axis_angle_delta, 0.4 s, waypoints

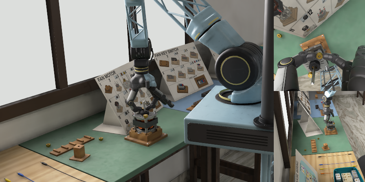R 550 -306 917, 0 0 -100, -68 -73 0, 18, tips 0 -22 158, 30 122 160, 0 19 160, -30 124 157. Base. Camera -184 1257 1524, 42 -86 -29, -90 -42 -6

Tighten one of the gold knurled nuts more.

position: 0.0 0.0 -0.4; rotation: 0.00 -0.01 -1.00 4.0; gripper: 0.0; thumb: 0.0 0.6 -0.1; index: 0.0 0.3 -0.3; middle: 0.0 -0.8 0.0; ring: 0.0 0.0 0.0
base: 0.0 0.0 0.0
